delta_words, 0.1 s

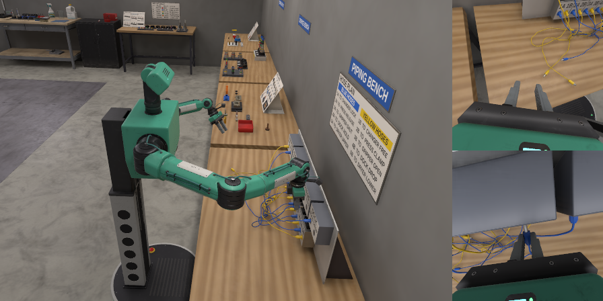R 352 954 1178, 8 100 0, -2 0 -100, 14. L 20 967 1956, 55 79 -28, -45 0 -89, 33. Base. Camera 1184, 2 50 87, 100 -3 0

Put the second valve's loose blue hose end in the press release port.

R right 3 near 1 close 14 L right 0
